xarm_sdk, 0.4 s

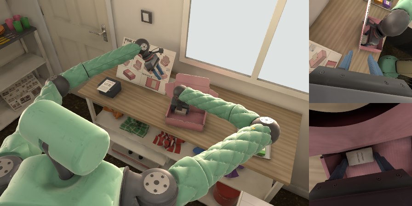R 819 -329 28, 25 -5 -97, -19 -98 0, 81. L 896 -193 242, -16 -53 -83, -98 19 7, 45. Base. Camera -230 -281 1136, 70 8 -71, 10 -99 -1
right.set_servo_cartesian([819.0, -329.0, 28.2, -180.0, -14.9, -11.2])
right.set_gripper_position(627)
left.set_servo_cartesian([896.2, -192.8, 241.8, 175.4, -33.6, -98.5])
left.set_gripper_position(350)
base.move(0.0, 0.0, 0.0)

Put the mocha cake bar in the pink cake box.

right.set_servo_cartesian([810.1, -333.9, 74.9, -180.1, -14.9, -11.1])
left.set_servo_cartesian([896.8, -192.7, 241.4, 175.4, -33.6, -98.4])
